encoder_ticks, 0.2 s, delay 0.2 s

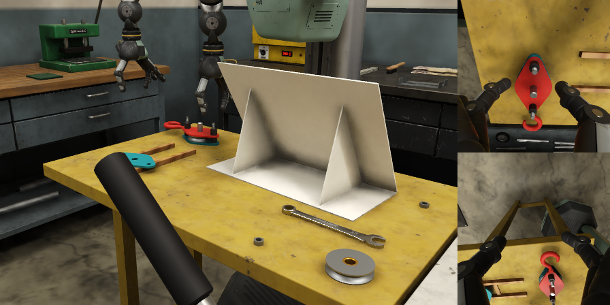R joints 110 55 -122 116 -71 3 -50, 461 -299 1002, 0 0 -100, -94 -33 0, 72, tips 0 -46 145, 23 103 129, 0 44 147, -23 102 129. L joints 99 4 -109 125 -70 -3 48, 312 -9 977, 0 0 -100, 95 32 0, 58, tips 0 38 148, 23 -96 134, 0 -38 149, -23 -94 136. Torso joints 828. Base. Camera 864 1139 1263, -44 -84 -32, -89 46 0
3295,2671,666,3371,1236,2083,1475,72,0,-46,145,23,103,129,0,44,147,-23,102,129,3171,2099,808,3473,1250,2010,2590,58,0,38,148,23,-96,134,0,-38,149,-23,-94,136,828,0,0,2048

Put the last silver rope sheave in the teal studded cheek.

3295,2671,665,3371,1236,2083,1475,72,0,-46,145,23,102,129,0,44,147,-23,103,130,3171,2099,808,3473,1250,2010,2590,126,0,75,145,23,-74,146,0,-74,146,-23,-77,145,828,0,0,2048
